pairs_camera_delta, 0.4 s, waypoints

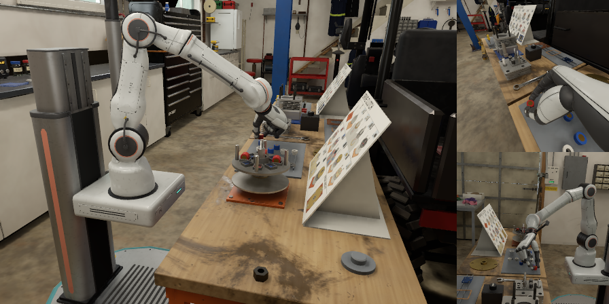R 137 -74 1376, -27 61 74, 89 -14 43, 7, tips 22 47 176, 23 85 178, 9 64 90, -14 60 80, -30 58 73. Base. Camera 419, 1 -94 -33

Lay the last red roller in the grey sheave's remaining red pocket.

position x=+11 y=-10 z=-29 rotation rx=-11.0 ry=+3.9 rz=+0.4 grip=-7 thumb thumb_x=+1 thumb_y=+13 thumb_z=-4 index index_x=+2 index_y=-13 index_z=-4 middle middle_x=+0 middle_y=+0 middle_z=+0 ring ring_x=+0 ring_y=+1 ring_z=-1 little little_x=-1 little_y=+1 little_z=+0 | base forward=+0 left=+0 turn_left=+0.0
